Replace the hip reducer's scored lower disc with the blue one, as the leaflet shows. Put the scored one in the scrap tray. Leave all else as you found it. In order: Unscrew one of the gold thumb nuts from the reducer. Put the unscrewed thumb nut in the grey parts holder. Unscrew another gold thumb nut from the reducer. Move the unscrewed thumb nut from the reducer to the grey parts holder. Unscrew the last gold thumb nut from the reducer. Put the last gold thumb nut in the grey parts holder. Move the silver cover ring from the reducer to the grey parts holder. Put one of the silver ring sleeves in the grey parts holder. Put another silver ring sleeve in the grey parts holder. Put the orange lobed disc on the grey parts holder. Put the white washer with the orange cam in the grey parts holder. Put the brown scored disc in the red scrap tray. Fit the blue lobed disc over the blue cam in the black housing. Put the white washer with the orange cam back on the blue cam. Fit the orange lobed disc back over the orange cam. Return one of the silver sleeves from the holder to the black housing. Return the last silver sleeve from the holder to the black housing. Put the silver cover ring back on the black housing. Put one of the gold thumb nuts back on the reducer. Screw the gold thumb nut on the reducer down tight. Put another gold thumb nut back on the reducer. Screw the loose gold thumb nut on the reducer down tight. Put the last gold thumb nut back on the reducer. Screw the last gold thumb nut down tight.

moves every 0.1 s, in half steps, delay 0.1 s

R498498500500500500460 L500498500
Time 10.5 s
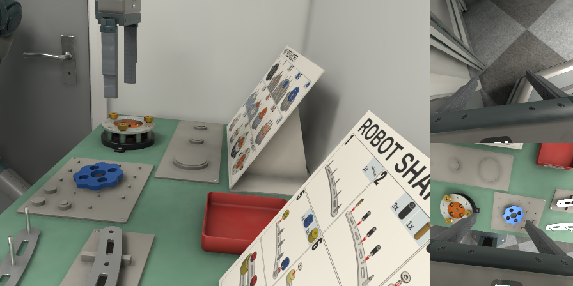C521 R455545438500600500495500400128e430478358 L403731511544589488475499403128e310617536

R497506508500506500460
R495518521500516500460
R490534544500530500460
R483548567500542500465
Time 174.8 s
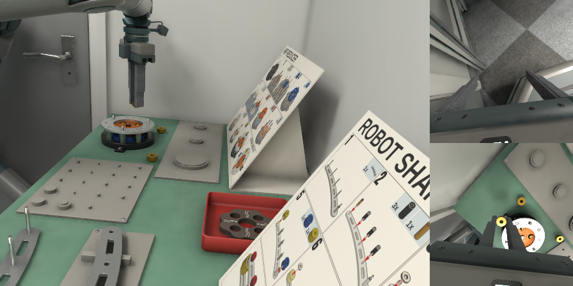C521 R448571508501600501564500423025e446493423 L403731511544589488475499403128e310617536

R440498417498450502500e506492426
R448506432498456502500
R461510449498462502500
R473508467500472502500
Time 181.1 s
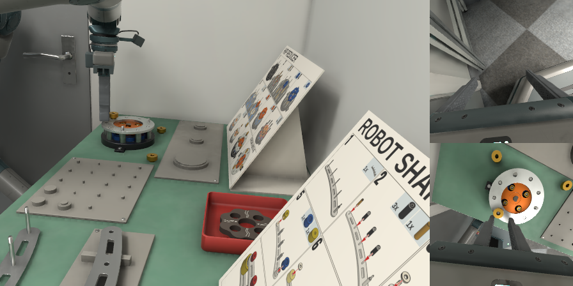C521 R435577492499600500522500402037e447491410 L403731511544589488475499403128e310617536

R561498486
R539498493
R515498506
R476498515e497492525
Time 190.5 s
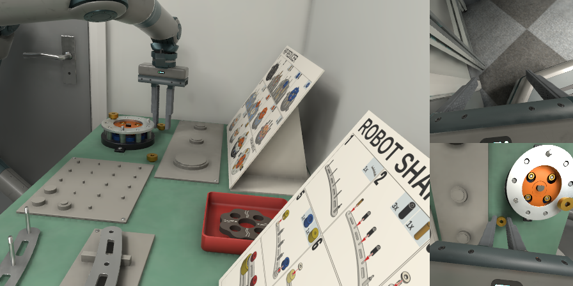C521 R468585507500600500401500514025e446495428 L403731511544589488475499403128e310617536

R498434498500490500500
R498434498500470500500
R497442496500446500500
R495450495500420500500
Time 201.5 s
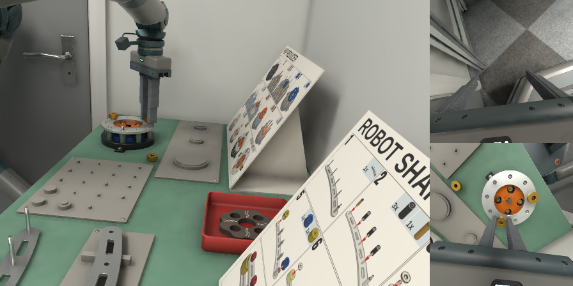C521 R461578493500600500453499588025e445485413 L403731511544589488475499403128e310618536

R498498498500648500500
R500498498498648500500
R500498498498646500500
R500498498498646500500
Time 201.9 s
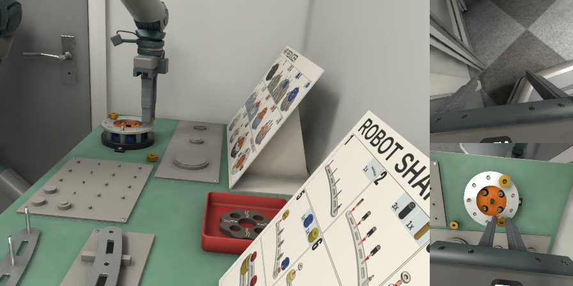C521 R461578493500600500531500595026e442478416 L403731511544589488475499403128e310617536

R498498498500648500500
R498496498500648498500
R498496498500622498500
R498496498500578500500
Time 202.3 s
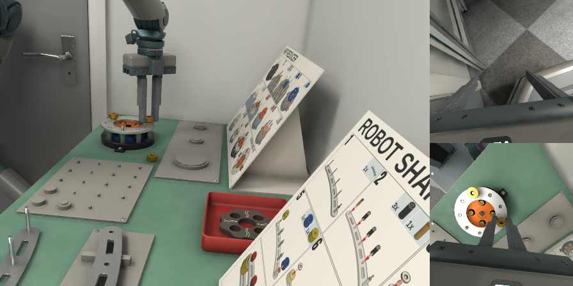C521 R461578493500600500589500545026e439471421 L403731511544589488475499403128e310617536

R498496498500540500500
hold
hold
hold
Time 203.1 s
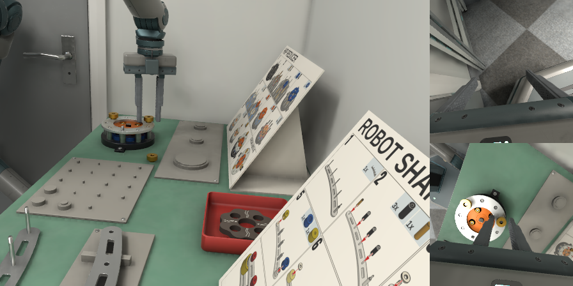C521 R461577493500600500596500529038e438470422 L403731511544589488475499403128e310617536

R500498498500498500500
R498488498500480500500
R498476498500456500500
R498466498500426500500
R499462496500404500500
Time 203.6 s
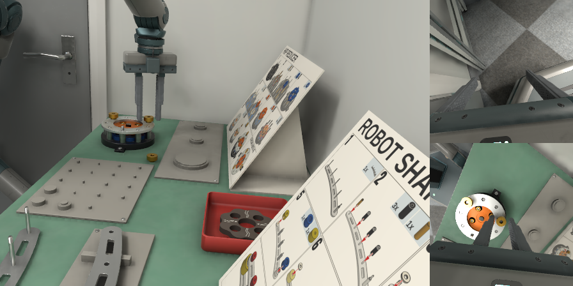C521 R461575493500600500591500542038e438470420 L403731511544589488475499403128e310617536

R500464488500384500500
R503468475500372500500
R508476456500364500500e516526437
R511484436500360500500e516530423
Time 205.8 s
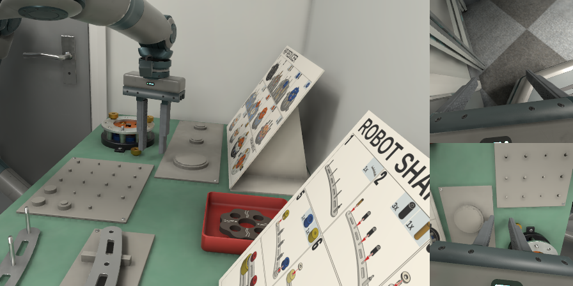C521 R470584455500600500402500522038e443494378 L403731511544589488475499403128e310617536

R455498528500444500500
R443498540500432500500
R445498540500432500500
R454498531500442500500
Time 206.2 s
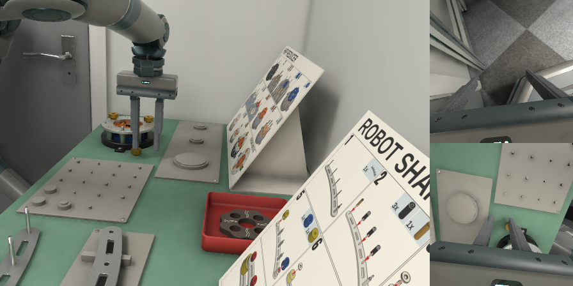C521 R463583460500600500400500492038e444495381 L403731511544589488475499403128e310617536

R472498518500462500500
R485498508500480500500
hold
hold
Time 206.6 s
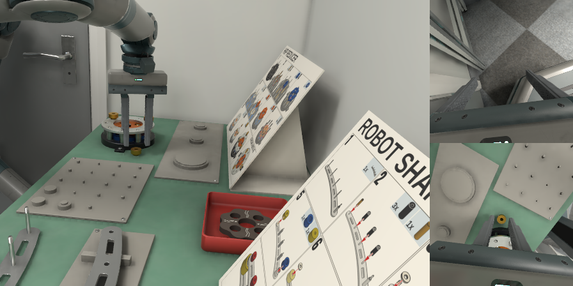C521 R459583463500600500404500471038e445495382 L403731511544589488475499403128e310617536

hold
R498504500
R498508500
R498520498
R498526498
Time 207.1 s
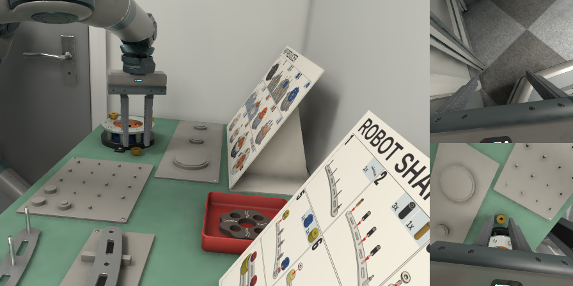C521 R459584463500600500404500471038e445496382 L403731511544589488475499403128e310617536

R498526498
R500518500
hold
R498504500
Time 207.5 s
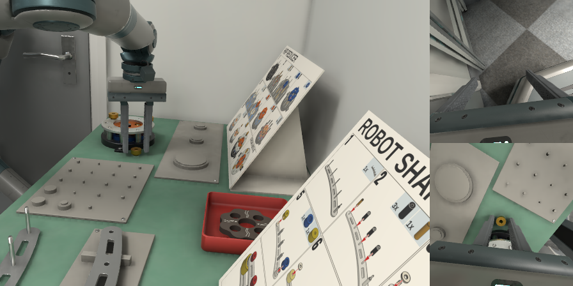C521 R459588463500600500404500471038e446499383 L403731511544589488475499403128e310617536

hold
hold
hold
R498498500500500500462
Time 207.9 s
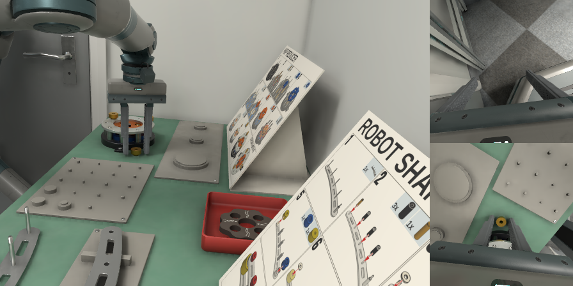C521 R459589463500600500404500471038e446499383 L403731511544589488475499403128e310617536

hold
hold
hold
R498496500
R498488500e498488500
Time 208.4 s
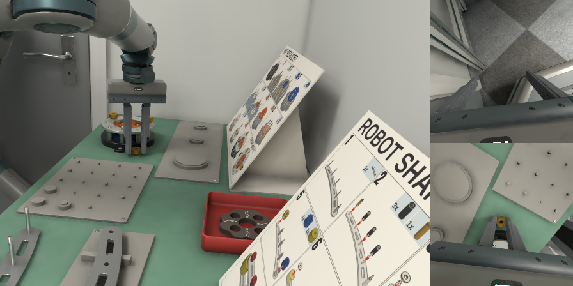C521 R459589463500600500404500471025e446499383 L403731511544589488475499403128e310617536

R498476498
R498460498
R498446498500496500500
R498436500500478500500
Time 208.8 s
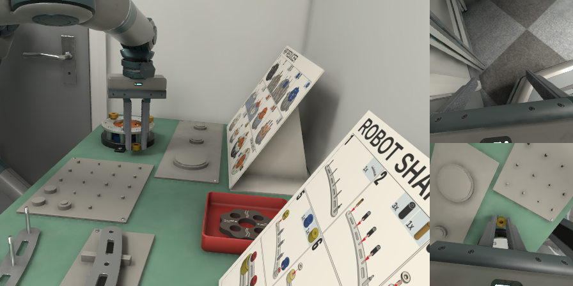C521 R459584463500600500405500470025e445495382 L403731511544589488475499403128e310617536

R498430500500456500500
R496428503500426500500
R493432505500404500500
R487444510500382500500e498490502
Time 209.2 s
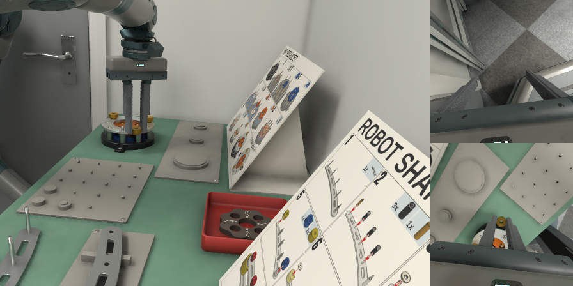C521 R458573464500600500420500440025e444491381 L403731511544589488475499403128e310617536

R482456515500370500500e501496508
R475472522500362500500e504504516
R469484526500360500500e509516521
R466492529500358500500e509518525
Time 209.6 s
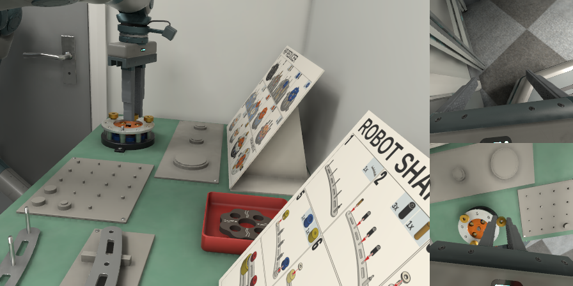C521 R455567467500600500482500402025e444491383 L403731511544589488475499403128e310617536

R466498531500358500500
R470504528500366500500
R473508524500376500500
R478512517500394500500
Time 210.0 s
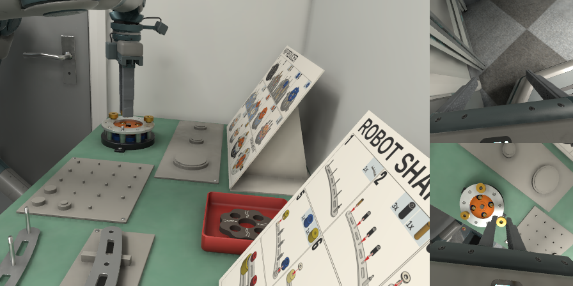C521 R450568471500600500555500416025e446495387 L403731511544589488475499403128e310617536

R484516512500416500500
R491516505500446500500
R494516503500472500500
R498516500
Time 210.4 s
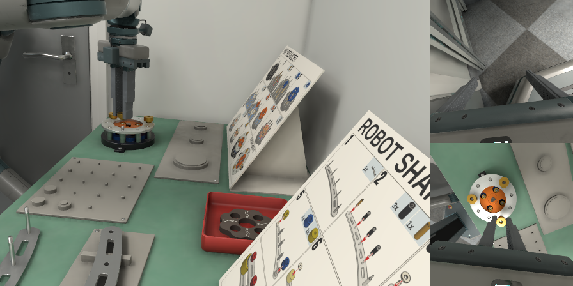C521 R449571473500600500582500443025e447499388 L403731511544589488475499403128e310617536

R498514500e501502504
hold
hold
hold
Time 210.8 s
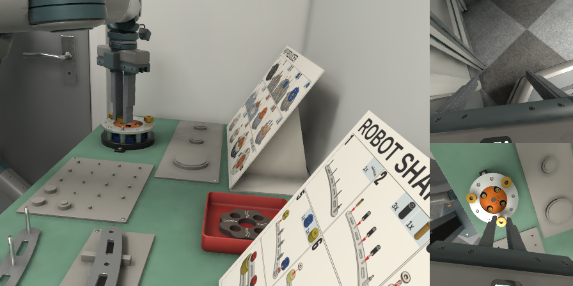C521 R449573473500600500583500444025e447499389 L403731511544589488475499403128e310618536

R498498498
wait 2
R498506500
R498512500
R498516500
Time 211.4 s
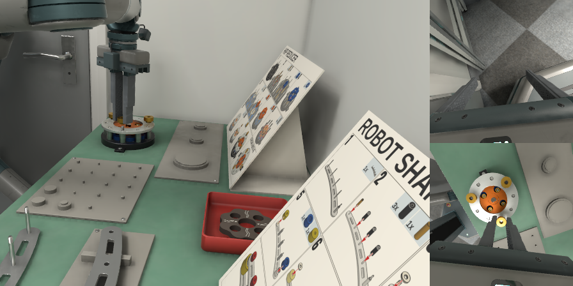C521 R448573473500600500583500444025e447500389 L403731511544589488475499403128e310618536

R500514500
hold
hold
R498500498
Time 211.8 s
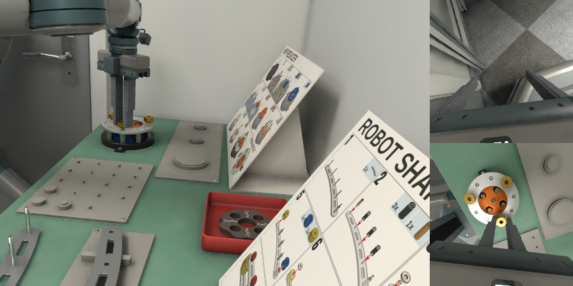C521 R449575473500600500583500444025e447501389 L403731511544589488475499403128e310618536

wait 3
R498500500500510498500
R498500500500548498500
R498500498500590498500
R500500498500622498500
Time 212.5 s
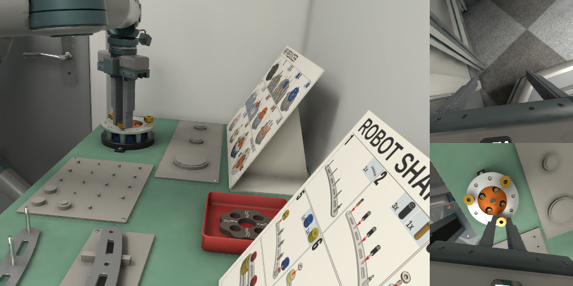C521 R449576473500600500575500433025e447501389 L403731511544589488475499403128e310618536

R500500498500628500512e498484500
R498500498500596500500
R498498498500556500500
hold
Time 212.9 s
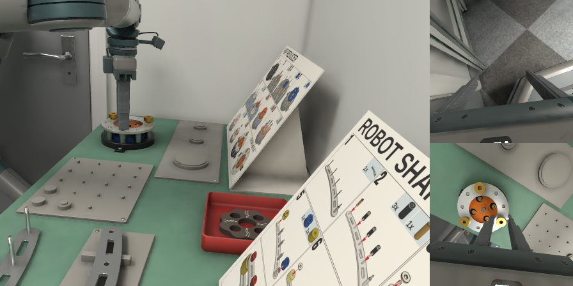C521 R449576473500600500521500402037e447499389 L403731511544589488475499403128e310617536

hold
R489500491
R486502484
R502504488
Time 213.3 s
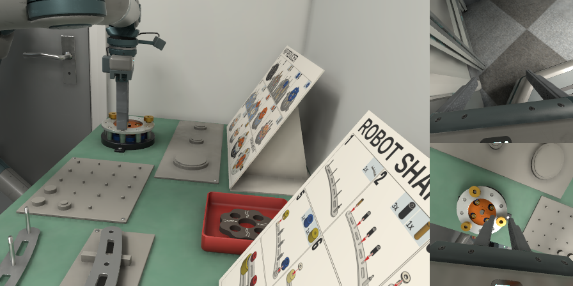C521 R448576472500600500515500401037e447498388 L403731511544589488475499403128e310617536

R529502494
R543500492
R546500482
R534500469
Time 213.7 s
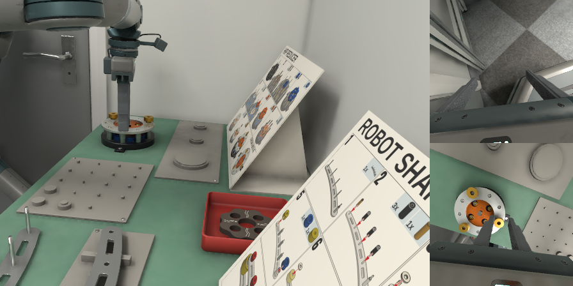C521 R451576472499600501516501401038e447500387 L403731511544589488475499403128e310617536

R521500459498500498500
R498500454
R478498459
R457498470
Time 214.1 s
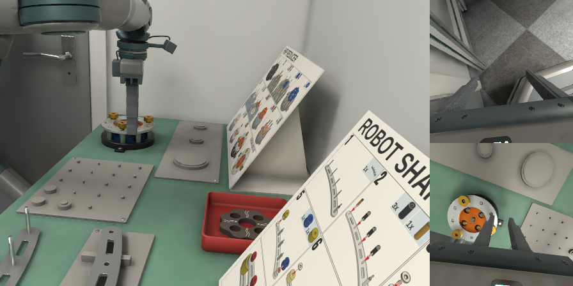C521 R455577466500600501515501401037e446500381 L404731511544589488475499403128e310617536

R436498479
R433498499e498490498
R446498516
R462498530
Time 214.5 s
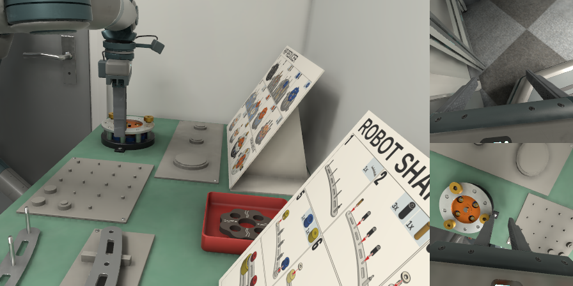C521 R447577462501600500515499401035e445498379 L403731511544589488475499403128e310617536

R477498540
R498498545
R516498540
R541498533
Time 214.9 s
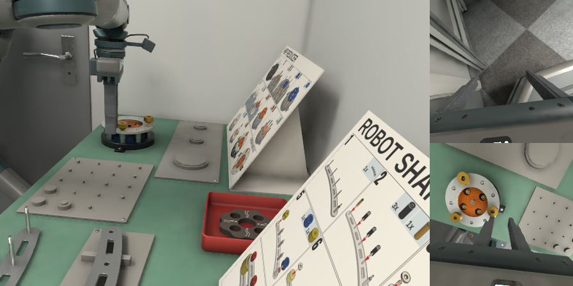C521 R443577467499600499516499401036e446498385 L403731511544589488475499403128e310617536

R564498522
R567498501
R552498483
R534498471
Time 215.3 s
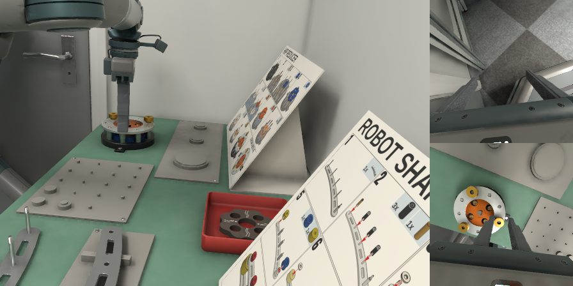C521 R451577472499600501516501401038e447500387 L404731511544589488475499403128e310617536

R519498459
R498498454
R478498457
R457498468
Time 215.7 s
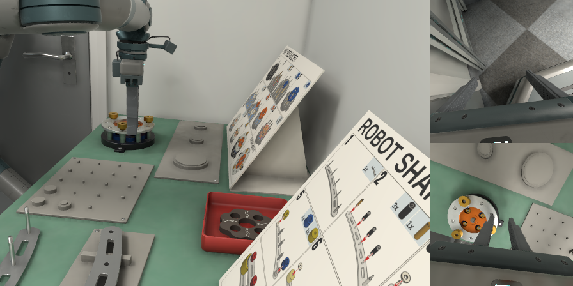C521 R455577466501600501515501401037e446500381 L404731511544589488475499403128e310617536

R436498479e493492479
R433498499e498490500
R446498516
R464498529
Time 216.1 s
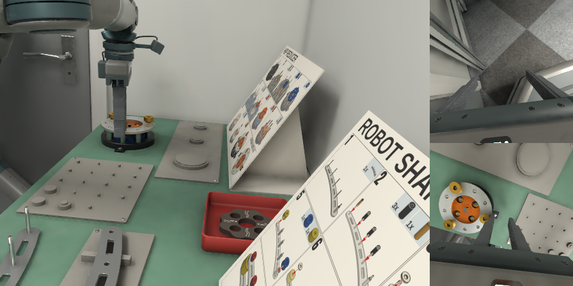C521 R447577462501600500515499401035e445498379 L403731511544589488475499403128e310617536

R477500540
R498498543
R516498540
R541498533
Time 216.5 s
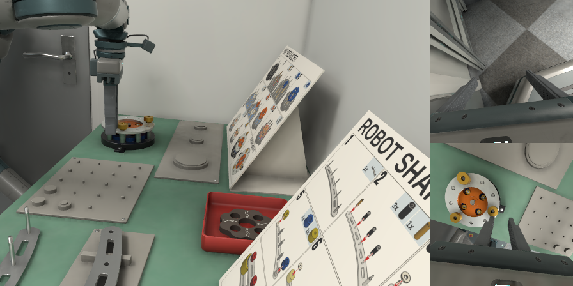C521 R443577467499600499516499401036e446499385 L403731511544589488475499403128e310617536

R564498522
R570498498
R560498484
R539498493
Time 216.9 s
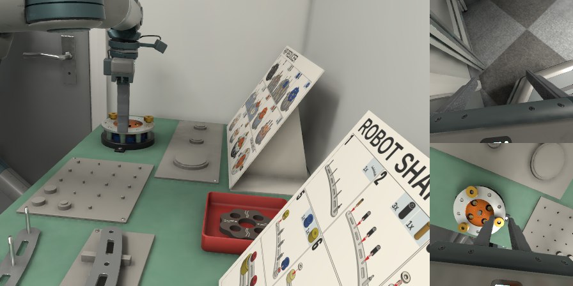C521 R452577472499600500516501401038e447500387 L403731511544589488475499403128e310617536

R517498506
R478498517
R450498517
R450498507
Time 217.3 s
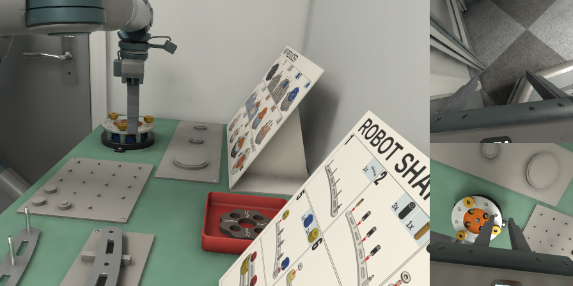C521 R454577472500600500515500401037e447500388 L404731511544589488475499403128e310617536

hold
hold
hold
R496500501
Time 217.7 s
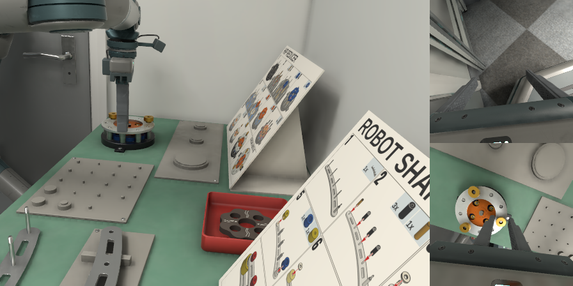C521 R449577473500600500515500401037e447500389 L403731511544589488475499403128e310617536

hold
R496498501500500500482
Re498492502
hold
hold
